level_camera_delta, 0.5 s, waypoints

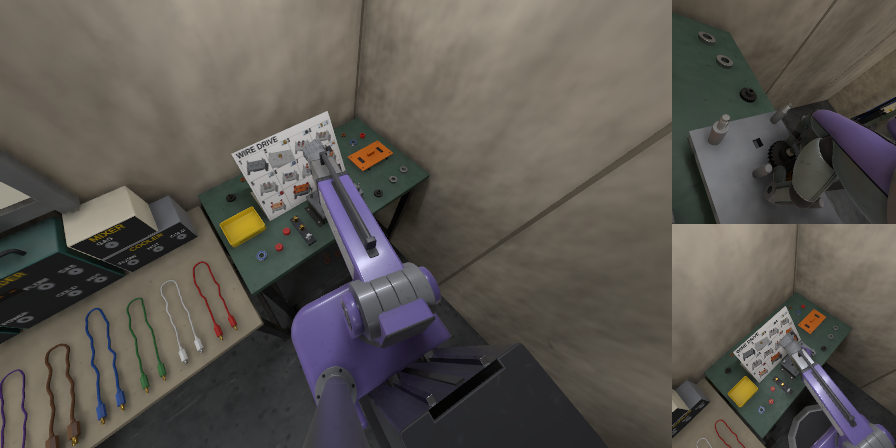R 32 754 587, 0 100 0, 92 0 -40, 13, tips 17 24 105, 17 71 106, 7 33 70, -8 29 64, -17 31 57. Base. Camera 826, 0 86 50, 100 0 0

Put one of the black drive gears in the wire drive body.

R500504500500500500501t500499499i500501500m500500500r499500500l499500500 B500500500
